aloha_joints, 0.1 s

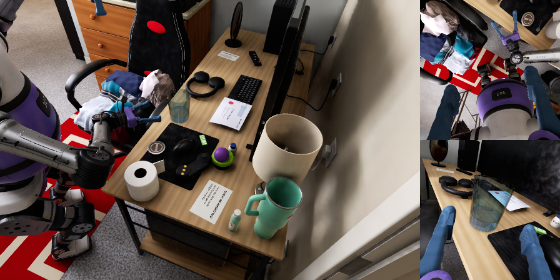R joints 65 35 -106 111 -30 -76 -72, 553 -105 92, 99 14 -10, 14 -99 0, 100. L joints 129 1 -85 56 -58 115 -116, 445 -6 493, 0 0 -100, 0 -100 0, 100. Torso joints 156. Camera 392 -928 803, 33 60 -73, 91 -42 6
[2.254, 0.013, -1.480, 0.976, -1.015, 2.003, -2.022, 1.00, 1.131, 0.605, -1.842, 1.945, -0.528, -1.322, -1.265, 1.00, 0.156]

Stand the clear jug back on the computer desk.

done
